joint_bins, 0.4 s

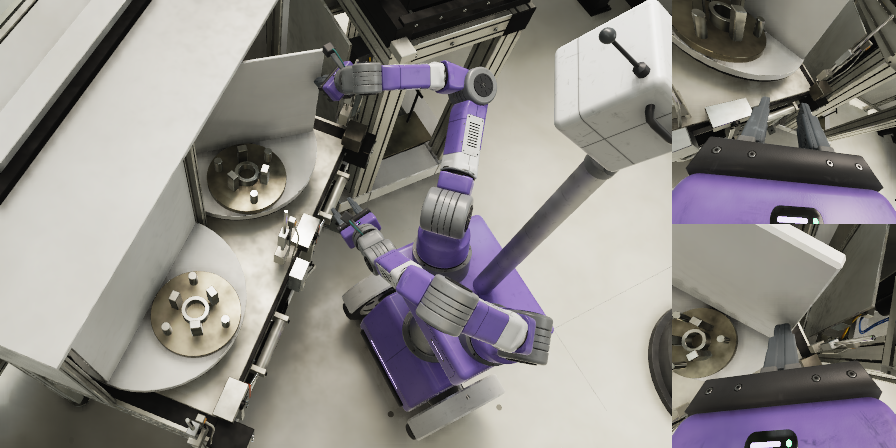R joints -39 -58 -49 118 80 -85 47, 153 -630 960, 14 -65 -75, -88 -43 21, 0. L joints -36 54 22 120 144 24 9, 219 -330 821, -7 -88 -47, -95 -9 31, 40. Torso joints 55. Camera 725 246 2221, -30 -35 -89, -88 45 12

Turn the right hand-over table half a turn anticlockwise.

123 124 123 114 122 138 106 14 170 82 141 157 105 94 148 152 128
